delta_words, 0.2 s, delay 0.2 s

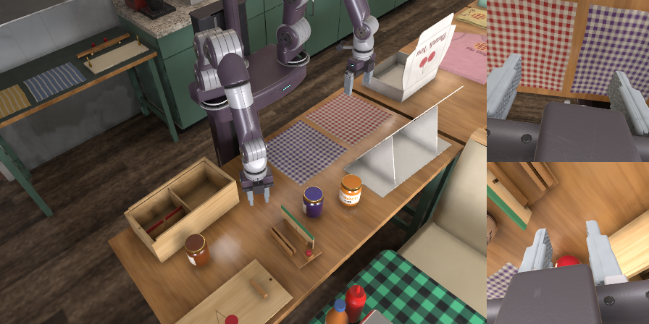R -47 916 725, -1 100 0, -99 -1 -17, 39. L 343 810 1145, 0 100 0, -80 0 -60, 94. Base. Camera 1092, -7 71 70, 99 10 0

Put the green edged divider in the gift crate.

R right 63 down 14 near 9 ccw 14 open 3 L right 0 B500500500
